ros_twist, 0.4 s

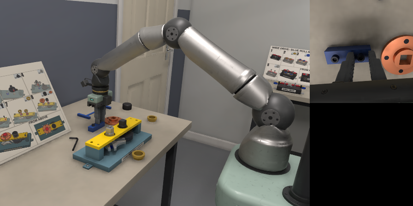R 689 -46 892, 0 0 -100, 0 -100 0, 24. Camera 52 833 1360, 38 -86 -33, -90 -43 8

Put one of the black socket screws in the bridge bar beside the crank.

twist: {linear: {x: 0.002, y: 0.002, z: -0.003}, angular: {x: 0.00, y: 0.00, z: 0.00}}
gripper: {position: 0.015}
